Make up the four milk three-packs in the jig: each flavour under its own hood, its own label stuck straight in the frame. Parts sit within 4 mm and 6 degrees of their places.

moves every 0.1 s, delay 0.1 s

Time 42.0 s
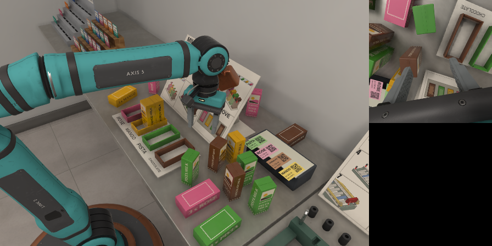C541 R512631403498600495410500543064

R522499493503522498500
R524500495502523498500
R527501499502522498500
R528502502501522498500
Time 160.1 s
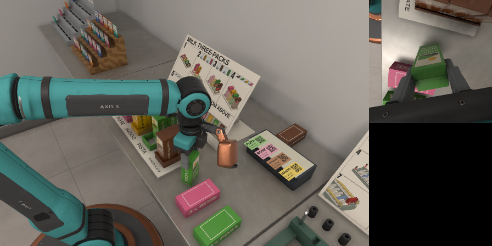C541 R502649387500600500549500587048

hold
hold
hold
R499492500
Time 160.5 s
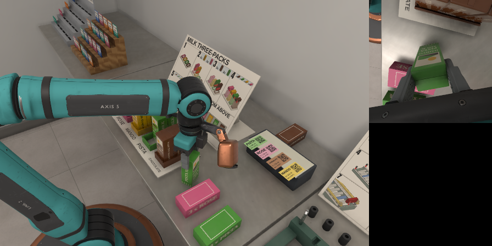C541 R503649387500600500549500587048

R499483499
R499472499
R497466499500498500500
R488467497500493500500
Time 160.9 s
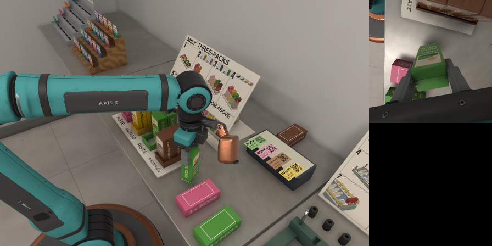C541 R502644387500600500549500587048

R479472495500487500500
R470482492500482499500
R466489491500480500500
R464495490500479500500
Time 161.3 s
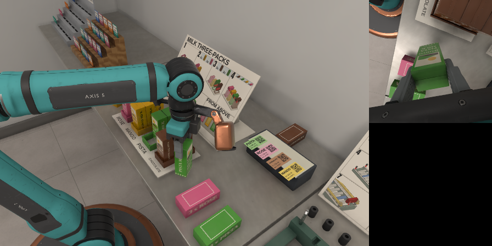C541 R496635385501600500536500593048

R464497490500478500500
R464498492500478500500
R465499496500478500500
R466499505500478500500
